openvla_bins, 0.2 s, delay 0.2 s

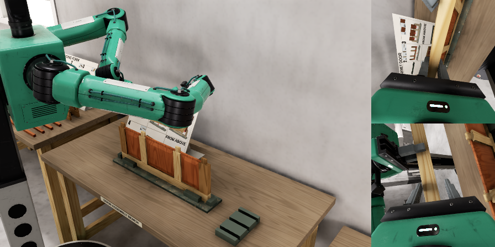R -109 -40 1468, -86 50 14, 44 57 69, 60. L -214 -60 1522, 37 58 72, -55 77 -33, 22. Base. Camera 1775, -3 -89 -46

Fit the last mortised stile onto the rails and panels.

142 152 111 137 154 132 138 128 128 128 128 128 128 0 128 128 128
